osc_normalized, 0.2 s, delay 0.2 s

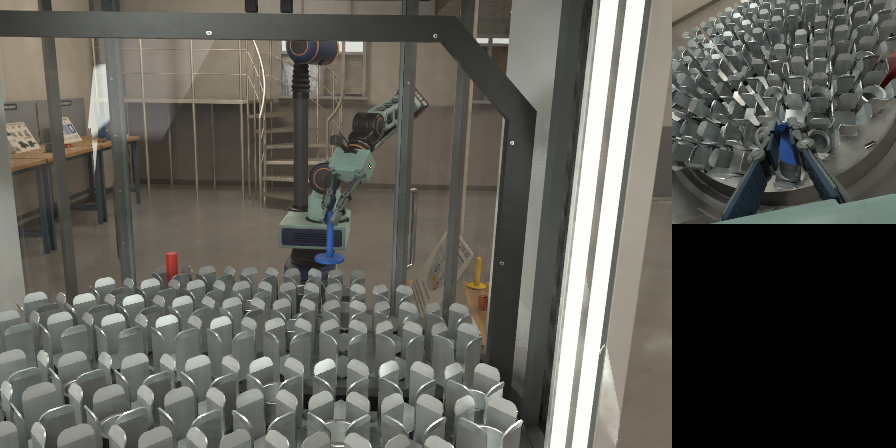R 94 -575 471, -28 -64 -72, -92 40 0, 15. Base. Camera 214 -1937 779, -8 97 -23, 100 8 2

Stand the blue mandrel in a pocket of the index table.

[-0.133, -0.198, -0.031, 0.004, -0.008, -0.020, 0.99, 0.000, 0.000, 0.000]
